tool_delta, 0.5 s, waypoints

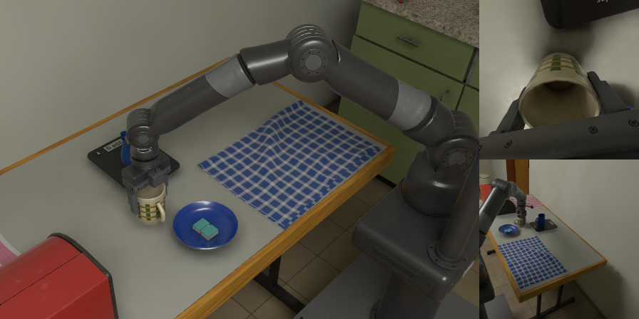R -178 1024 1016, 1 100 -1, 68 0 73, 82. Camera 1077, 3 66 75, 100 -5 0

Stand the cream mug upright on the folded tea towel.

R497507448500500499493
